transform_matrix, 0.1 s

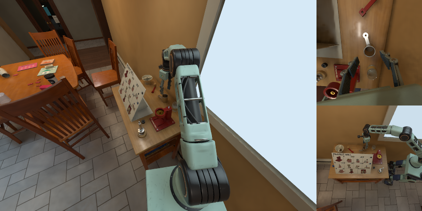R 670 -26 136, -1 0 -100, 64 -77 -1, 78. Base. Head -8 48. Camera -1 125 699, 66 -9 -74, -13 -99 0
matrix: 0.769 0.639 -0.014 0.670 0.639 -0.769 0.000 -0.026 -0.011 -0.009 -1.000 0.136; gripper: 0.078
base: 0.000 0.000 0.000
head: -0.134 0.835

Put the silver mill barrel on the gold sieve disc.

matrix: 0.768 0.640 -0.004 0.673 0.640 -0.768 -0.001 -0.027 -0.004 -0.002 -1.000 0.116
